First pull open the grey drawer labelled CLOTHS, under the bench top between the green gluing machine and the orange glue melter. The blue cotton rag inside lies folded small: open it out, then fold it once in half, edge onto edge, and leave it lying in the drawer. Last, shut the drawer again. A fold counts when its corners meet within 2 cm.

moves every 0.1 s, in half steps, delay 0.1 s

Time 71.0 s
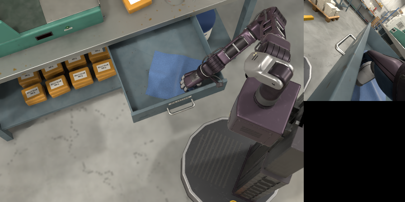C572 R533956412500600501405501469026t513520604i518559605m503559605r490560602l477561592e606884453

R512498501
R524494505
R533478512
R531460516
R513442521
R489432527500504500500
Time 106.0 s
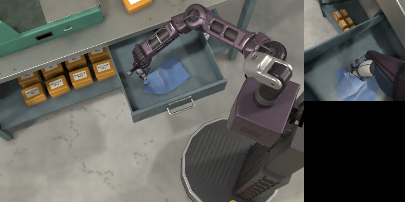C572 R482945422531585457451553569000t512536605i522543606m502545607r489538602l477540592e536858444

R455518524529488523500
R459520526529488523500
R463522528529490523500
R468524532527492525500
R472528533527492525500
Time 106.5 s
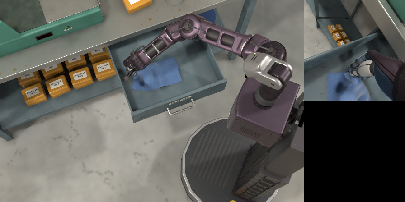C572 R471951429517597481437526573000t512536605i522543606m502545607r489538602l477540592e531862436

R474530531527492525500e505540478
R479526523523494521500e507540480
R485518515515496515500e507532486
R492508506508498510500
hold
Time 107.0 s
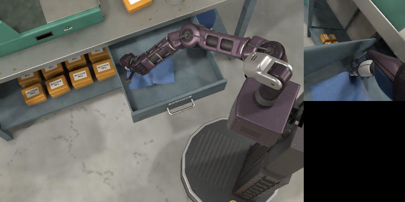C572 R464957436502600498430502572000t512536605i522543606m502545607r489538602l477540592e532870432

hold
hold
hold
R496496508504504502500
R491492518508506506500
R487492529513510511500e506516494
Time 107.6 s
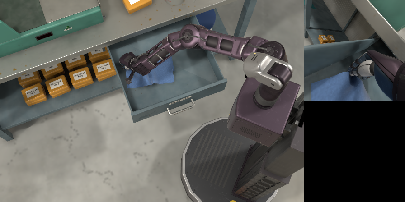C572 R464957438500600501431499573000t512536605i522543606m502545607r489538602l477540592e532870431

R488494537517514515500e507522490
R492500542521518517500e503526478
R494504540523516517500
R497506530521514515500
R499506520515510511500
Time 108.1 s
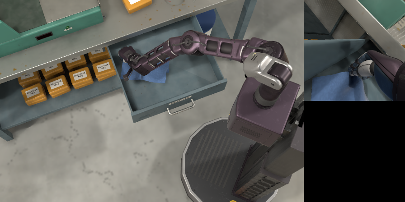C572 R461957448488598517442479579000t512536605i522543606m502545607r489538602l477540592e533875427

R500502510
R500500502
hold
hold
hold
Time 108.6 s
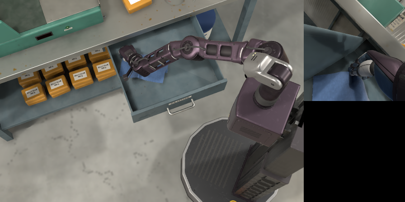C572 R460957450485596522446474580000t512536605i522543606m502545607r489538602l477540592e533878423

hold
R505488490494502496500
R513476477488504491500
R518460465477504487500
R526454457471504481500
R530452454469502480500
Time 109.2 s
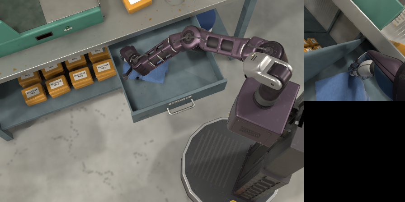C572 R463952445492599511446486583000t512536605i522543606m502545607r489538602l477540592e533873430

R530456454469502478500
R532458456467502478500
R536462458467500480500e512462535
R536464460467500480500
R536466460467500480500
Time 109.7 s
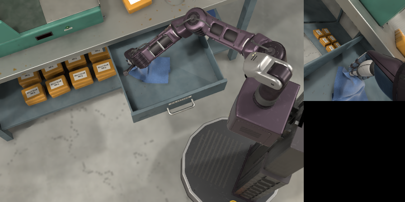C572 R472942434509598485448518583000t512536605i522543606m502545607r489538602l477540592e536862442

R536470458467500478500
R538472456467498478500
R546476450467498478500
R553482443467496480500
R559488439467496480500
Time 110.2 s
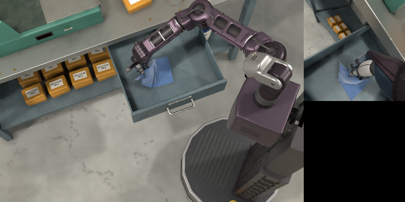C572 R483935423527587459453549574000t512536605i522543606m502545607r489538602l477540592e540858448

R557490439467496480500
R544494450473498481500e510504507
R532496462481498487500
R517498479490498493500
hold
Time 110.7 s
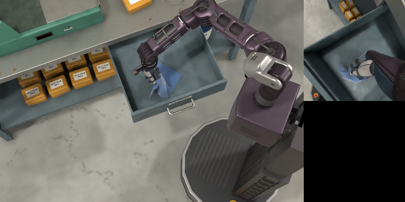C572 R494933411539572443460569560000t512536605i522544606m502545607r489538602l477540592e543859451

hold
hold
hold
hold
hold
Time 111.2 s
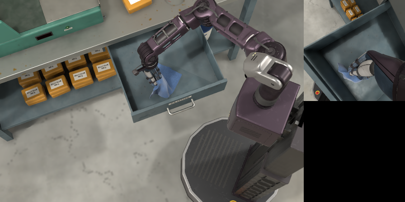C572 R495933411540571442460570559000t512536605i522544606m502545607r489538602l477540592e544860451

hold
hold
R482500505502502502500
R463502514506502504500
R439506521508504504500
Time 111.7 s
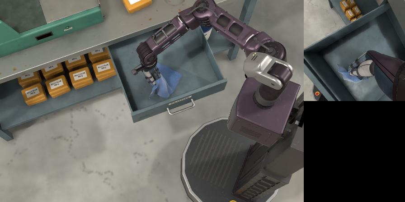C572 R492933412539572442460570560000t512536605i522544606m502545607r489538602l477540592e543860450

R425508528510504505500
R434512533517502511500
R450516537525498517500
R468520540531496522500
R476522541533496524500
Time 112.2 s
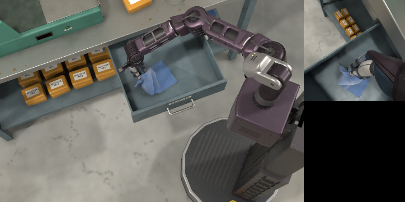C572 R478936419534580451456560567000t512536605i522544606m502545607r489538602l477540592e535861442

R482526539535494524500e500498500
R482530537535494524500e500502496
R480534535535492524500e498512490
R476540533533490524500e497524482
R472550531531488526500e495536472
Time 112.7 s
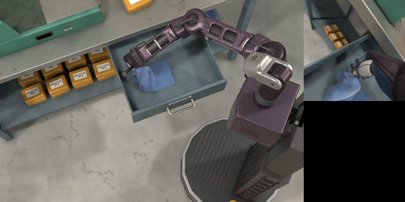C572 R471945431515597480442525578000t512536605i522543606m502545607r489538602l477540592e535862441

R469556530531486526500
R475548521525488521500
R483534513519492515500
R492518506
R498506502504498504500
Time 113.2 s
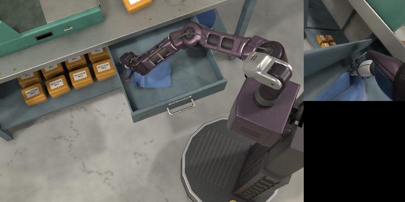C572 R464956438499600501433499574000t512536605i522543606m502545607r489538602l477540592e534871433

hold
hold
Rt503523491i495488495
Rt502514495i496493497m501497497r499505501l498504501
Rt501497499i497504500m501507499r499511501l498511501
Rt502487499i499514500m501512498r500518500l499519500
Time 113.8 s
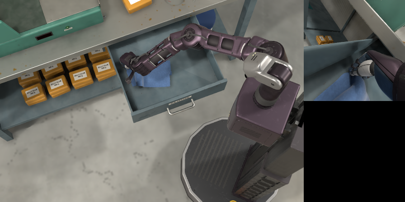C572 R464956438498600502432498574000t511537605i520545606m502547607r489541602l476542592e534872432

Rt502482499i499515500m502512499r500513500l501515500
Rt502481498i498514498m501510498r501507499l501509499
Rt500491500i498509498m501505500r501506500l501505499
Rt500498500i499502499m500501500
Ri500498501m500499501
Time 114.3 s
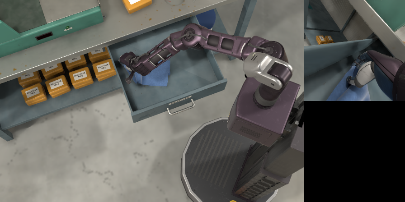C572 R464956438498600502433498574031t513518604i517562604m504561605r490557602l476559592e534872432

Rm500498500
hold
hold
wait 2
R504480496500494500500
R510460494498488498500
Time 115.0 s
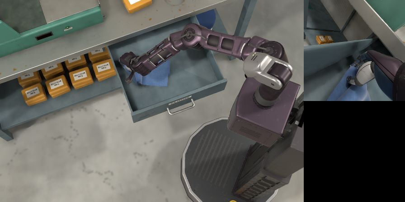C572 R464956438498600502433498574027t513520604i517559606m504559605r490559602l477561592e534872432

R518442493498478496500
R526436491496472496500e521440563
R534446490498466496500
R542462490498464498500
R548474492500462498500
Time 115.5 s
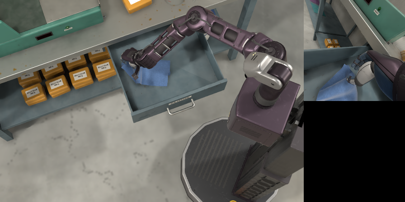C572 R468945437500600500422500562027t513520604i517559606m504559605r490559602l477561592e538861445

R552478493500462500500
R552478493500462500500
R552480493498462498500
R550478494498462498500e540466534
R550476496500462500500e540462532
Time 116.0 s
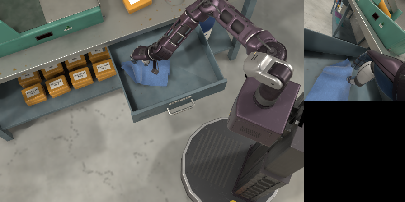C572 R481938435501600500405500530027t513520604i517559606m504559605r490559602l477561592e549854457

R552476493500464500500e544468530
R552478493500464500500e547478528
R550478494500462498500e549480526
R548480494500464498500e547484522
R538484494498470500500
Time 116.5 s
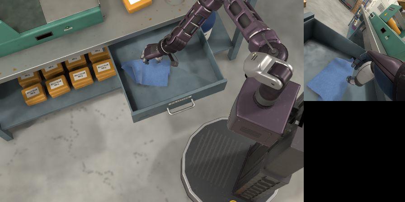C572 R493933434501600501400501498027t513520604i517559606m504559605r490559602l477561592e561847464

R528490495498480500500
R514494495500488500500
hold
R502500498
hold
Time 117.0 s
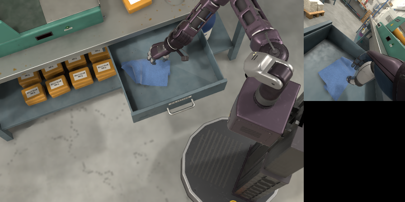C572 R499930434500600500402500482027t513520604i517559606m504559605r490559602l477561592e566844467

hold
hold
R500500500500510500500t500494500i500506499m500506500r500506500l500506500
R502502500500518500500t500488500i500512499m500512500r500511500l501510500
R504506502500528500500i500511500r500511500
R506508502500534500500
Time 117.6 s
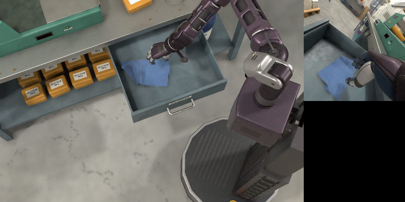C572 R500931434501600500401501488036t513515604i517564605m504564605r490564603l477566592e567846467

R506506504500540500500l500502500
R506506504500540500500l500502500
R506506502500540500500
R506508502502538500500l500502500
R506508502502540500500
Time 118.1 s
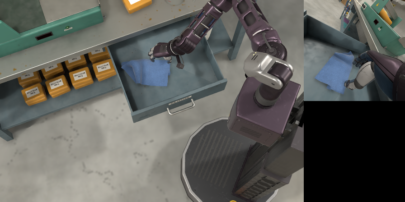C572 R501933435501600499403501524051t513508604i517571606m504571605r490571602l477573592e569853467

R506508502500538500500
R506508502500540500500
R504508502500538500500e484516491
R506508502502538500500e482512491
R506506504502538500500
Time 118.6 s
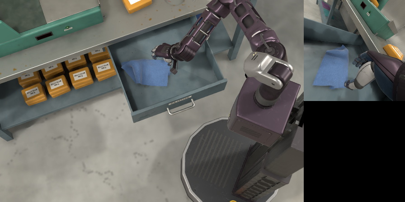C572 R503935436501600499416501555051t513508604i517571606m504571605r490571602l477574592e567858464

R506508504500540500500
R506508504500540500500
R506510502500540500500
R506512502500540500500e473508485
R506516504500538500500e457488486
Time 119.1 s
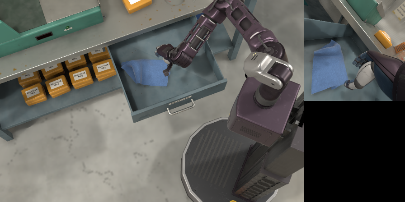C572 R504937438500600499440501580051t513508604i517571606m504571605r490571602l477574592e564863462

R506518506502538498500e445472485
R506522510502538498500e445476481
R504524510502540500500e451486476
R506528510500540500500e461494478
R506528510500540500500e469504478
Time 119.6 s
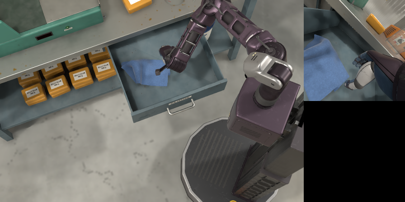C572 R506943440500600499470501595051t513508604i517571606m504571605r490571602l477574592e552859457

R506532510500538500500e475514477
R508536510500538498500e477516477
R506542506500532498500e483524477
R504544504502524500500e489532477
R502540500502514500500
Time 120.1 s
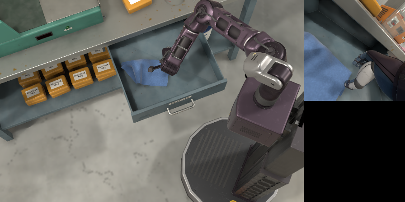C572 R507953442500600499501501600051t513508604i517571606m504571605r490571602l477574592e545862451

R500528498500508500500
R500514498
hold
hold
hold
R500500498
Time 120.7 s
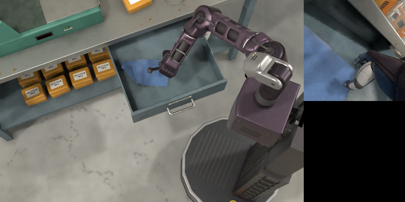C572 R507958443500600499506501600051t513508604i517571606m504571605r490571602l477574592e545867448

R500502498
hold
R500502498
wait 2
Rt500506501i500495500m500495500r500495500l500495500
R502502502t500506500
R502502506m500495500l500495500
R502502510i500495500m500495500r500495500l500496500
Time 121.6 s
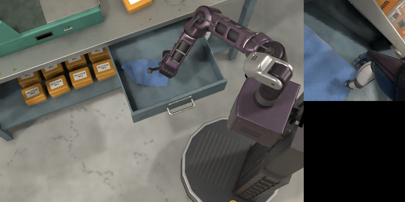C572 R507958443500600499506501600045t512510605i517567606m504568605r490568602l477570592e545868448

R502502510t500504500i500495500m500495500r500495500l500495500
R502502510t500504500i500494500m500495500r500495500
R500500510t500504500i500494500m500495500r500494500l500495500
R500502508t500505500i500494500m500495500r500494500l500495500
R502502508i500494500m500495500r500494500
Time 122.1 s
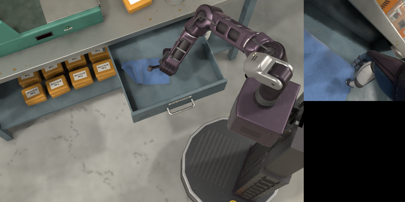C572 R508958445500600498506502600034t512514604i517560606m504561605r490561602l477563592e546867449

R502502508t501504500i500494500m500495500r500494500l500495500
R502502508t501500500i500494500m500495500r500494500l500495500
R502502506i500494500m500495500r500494500l500495500
R502502504i500493500m500495500r500494500l500495500
Ri500493499m500495500r500494500l500495500
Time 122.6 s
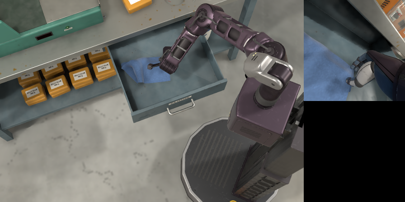C572 R508958447500600499506501600025t512516604i517552606m504554605r490552603l477557592e546867449

R500502502t500501500i500492499m500495500r500494500l500495500
Ri500493499m500495500r500494499l500495500
Ri500495499m500495500r500494499l500495500
Ri500495499m500495500r500494500l500495500
Ri500495499m500495500l500495500
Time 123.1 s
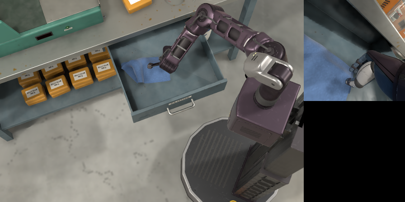C572 R508958448500600499506501600018t512513604i518543605m504546605r490543602l477548592e547867450

Rm500494500l500495500
R502502498t500506500i500499500m500496500l500494500
Rt501511499i500499500m500499499
Rt501516498i499497499m500498498
Rt502518497i499494497m500496498
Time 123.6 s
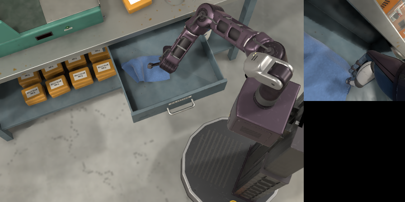C572 R508958448500600499506501600012t512514605i518539604m504540606r490538603l476541592e547867450

hold
hold
Rt501509498i499495498m500497499
hold
Rt501509498
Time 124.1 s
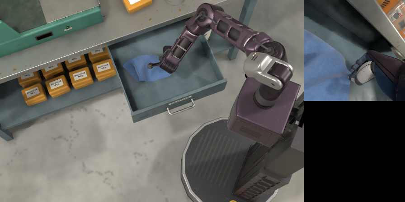C572 R508958448500600499506501600000t512525604i517538604m503538605r490538603l477539592e547867450

Rt501510498m501496499
R500496496t502514496i500493497m501496498
R496478494500492500500t503520493i500490495m501494497
R488456491502484500500
R481432487502476500500i500489495
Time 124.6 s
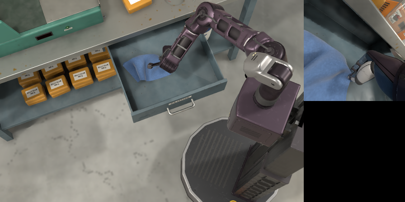C572 R507956447500600499503501600000t512526604i516538604m504537605r490538603l477539592e547866450

R475414483500472500500e501442524
R475406481500470500500e497428522
R475410483500470500500t502520493e489418515
R473416483502466500500e491420510
R469420484502464500500e496430508
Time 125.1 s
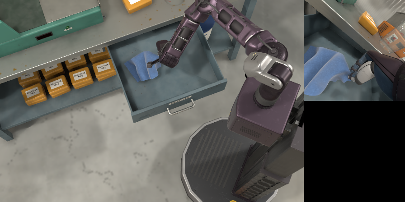C572 R501935444500600500478500598000t513526604i518538604m504537605r490538603l477539592e546851455

R467424482502462500500
R465428480500462502500
R465430480500460502500
R465430480502460502500t502520493
R465430480502460500500
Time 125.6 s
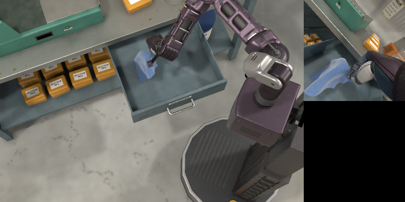C572 R492916439499600501447499585000t513526604i518538604m504537605r490538603l477539592e547836457

R463430482502460500500
R461428482502460502500
R465434482502462502500
R473448485500470502500
R484464491500480500500
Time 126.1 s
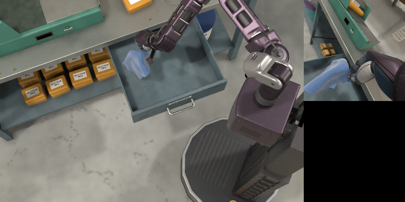C572 R483899435498600502422497562000t513526604i518538604m504538605r490538603l477539592e549825458

R492480494
hold
hold
R500500498500500502500
hold
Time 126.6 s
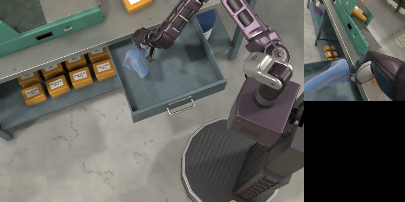C572 R482896435498600502418497557000t513526604i518538604m504538605r490538603l477539592e550823458

hold
hold
hold
hold
hold
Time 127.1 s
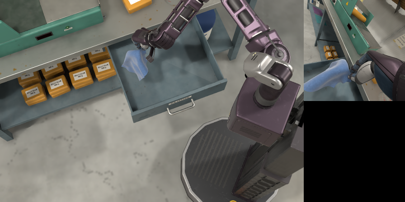C572 R481896435497600502418497557000t513526604i518538604m504538605r490538603l477539592e550823458

hold
hold
hold
hold
hold
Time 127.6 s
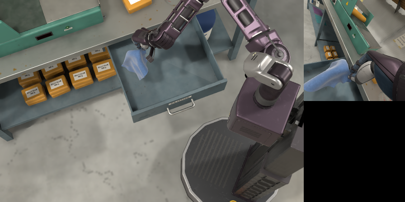C572 R481896435497600502418497557000t513526604i518538604m504538605r490538603l477539592e550823458

hold
hold
hold
hold
hold
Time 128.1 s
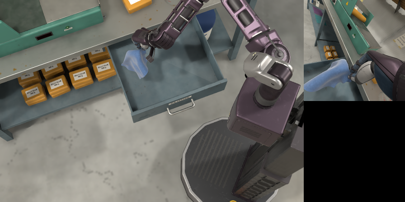C572 R481896435497600502418497557000t513526604i518538604m504538605r490538603l477539592e550823458

hold
hold
hold
hold
hold
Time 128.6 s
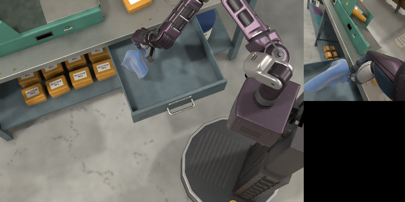C572 R481896435497600502418497557000t513526604i518538604m504538605r490538603l477539592e550823458

hold
hold
R504498498
R518498501
R538498506500502498500
R563500511500504498500e545494524
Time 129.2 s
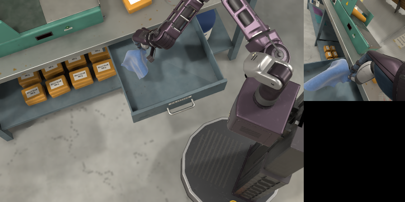C572 R483896435497600502418497557000t513526604i518538604m504538605r490538603l477539592e551823459

R581500514498504498500e562496529
R589500514498506498500e570500531
R589500512e574506528
R589498514500506498500e577508526
R587496516e585510524
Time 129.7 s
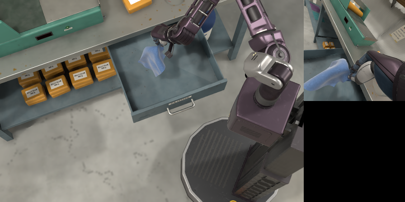C572 R502896439498600501420498560000t513526604i518538604m504538605r490538603l477539592e566823466

R589498518498506496500e589514518
R583506514e591526516
R552530501498506498500e549542510
R511556489500508498500
R475572481500508498500
